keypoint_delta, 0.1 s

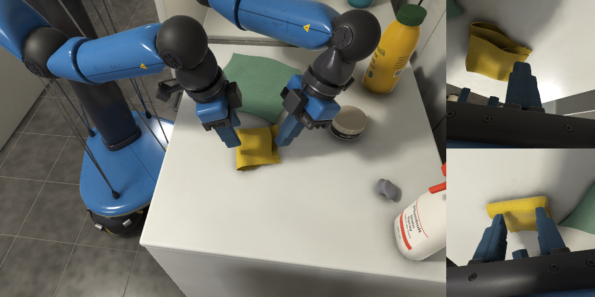R -4 487 382, 31 95 0, 1 0 100, 40. L 97 493 364, -38 91 -18, 42 0 -91, 0. Camera 554, -4 82 57, 100 5 0

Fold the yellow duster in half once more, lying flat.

R498504498504499494505499506 L500500500502500496498500504
